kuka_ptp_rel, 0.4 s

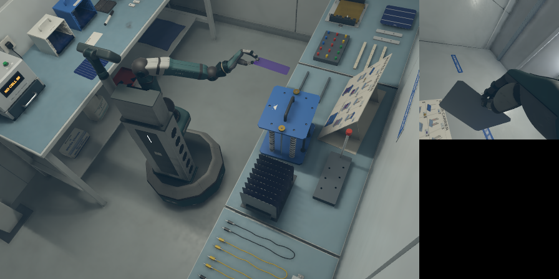R joints 69 -11 124 -48 -36, 249 -507 276, 1 -99 -11, 53 -9 84, 0, tips 15 42 124, 23 52 125, 5 53 124. Torso joints 295. Base. Camera -900 -901 1564, 44 30 -85, 34 -93 -16

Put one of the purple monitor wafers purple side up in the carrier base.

GRIP(0.4)
SET_torso({t1 -36.3})
